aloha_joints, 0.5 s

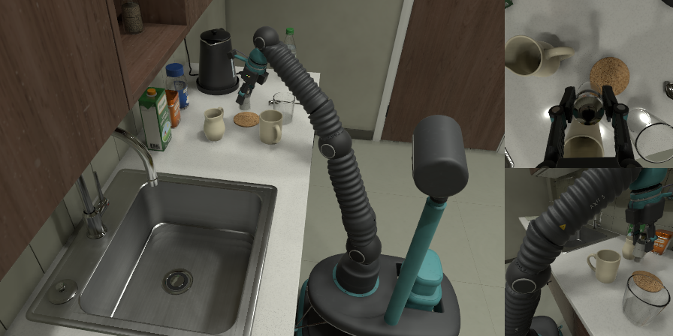R joints 26 18 32 3 110 -6, 530 -214 298, 32 -10 -94, -32 -95 0, 38. Torso joints 138. Camera 288 1035 1024, 13 -76 -63, -99 -17 0
[0.449, 0.316, 0.565, 0.051, 1.916, -0.101, 0.40, 0.138]

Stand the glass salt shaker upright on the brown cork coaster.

[0.511, 0.328, 0.607, 0.052, 1.859, -0.121, 0.36, 0.138]
